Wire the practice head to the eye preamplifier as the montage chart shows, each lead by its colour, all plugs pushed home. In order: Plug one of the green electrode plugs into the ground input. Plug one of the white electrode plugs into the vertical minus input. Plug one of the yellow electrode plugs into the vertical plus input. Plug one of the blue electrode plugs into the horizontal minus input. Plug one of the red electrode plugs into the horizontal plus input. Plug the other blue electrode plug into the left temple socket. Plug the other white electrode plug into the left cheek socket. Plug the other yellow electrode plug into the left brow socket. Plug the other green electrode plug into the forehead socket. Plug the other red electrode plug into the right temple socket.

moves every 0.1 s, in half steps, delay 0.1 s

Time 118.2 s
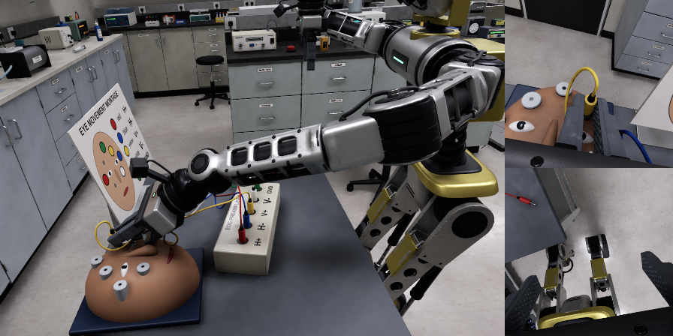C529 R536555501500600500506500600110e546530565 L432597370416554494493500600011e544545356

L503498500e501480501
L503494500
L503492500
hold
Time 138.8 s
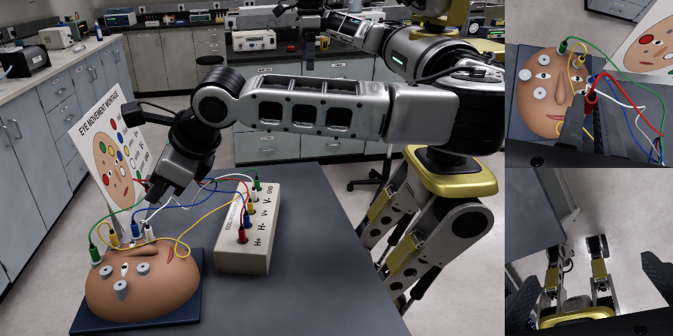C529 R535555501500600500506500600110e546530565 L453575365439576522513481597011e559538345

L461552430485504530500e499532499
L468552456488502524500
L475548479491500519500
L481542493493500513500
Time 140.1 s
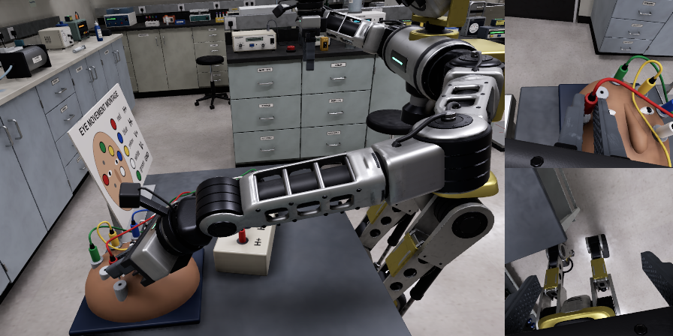C529 R535555501500600500506500600110e546530565 L442594348420558516519500598011e556550346

L497514500
L499514499
L500512500
L501510499500500500500
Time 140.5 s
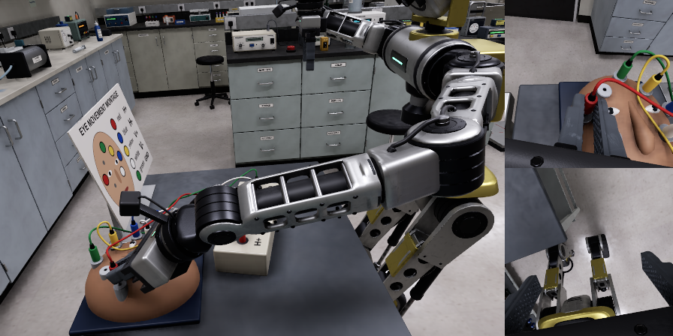C529 R535555501500600500506500600110e546530565 L441597348420558516519500598011e555551347

L500508500
hold
hold
L499518501
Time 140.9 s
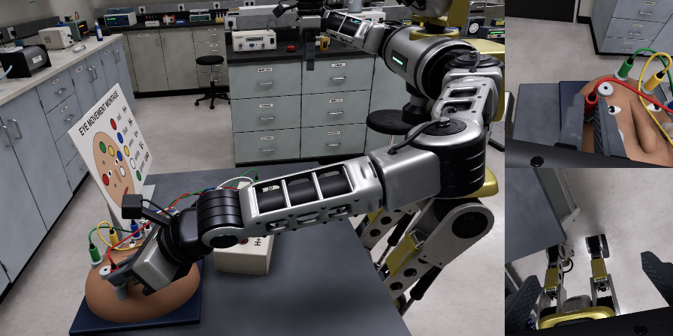C529 R535555501500600500506500600110e546530565 L441597348419557516519500598011e556552347

L499532501
L500536500
L500540500
hold
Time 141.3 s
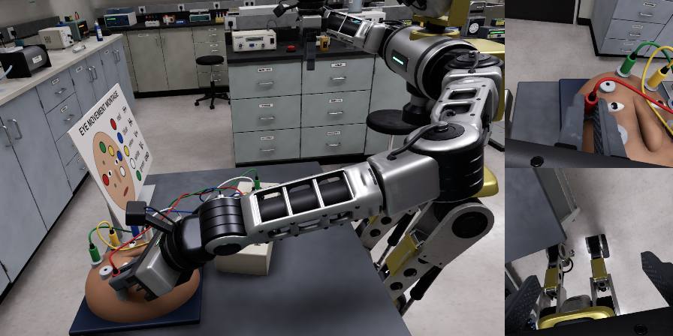C529 R536555501500600500506500600110e546530565 L441600348418555516519500598011e556554347

hold
hold
L499514499
L499498499
L499494499
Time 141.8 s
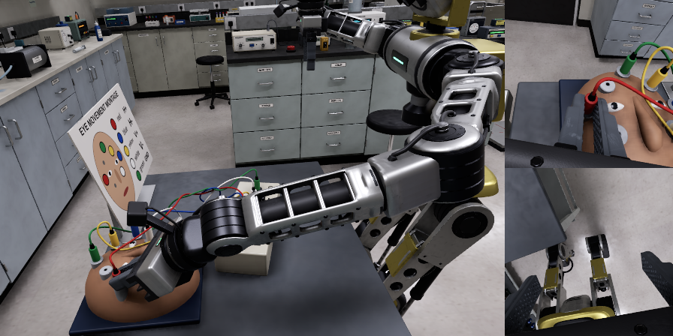C529 R536555501500600500506500600110e546530565 L441600348418556516519500598011e556554347

hold
hold
hold
L499494499499500501515
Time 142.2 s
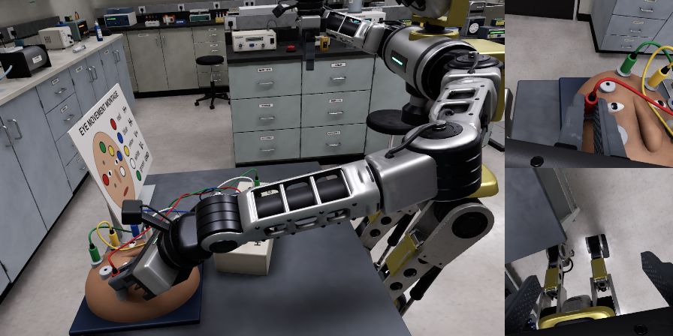C529 R535555501500600500506500600110e546530565 L441600348420558516519499598011e555553347

L499494499499500501512
hold
hold
L503500500
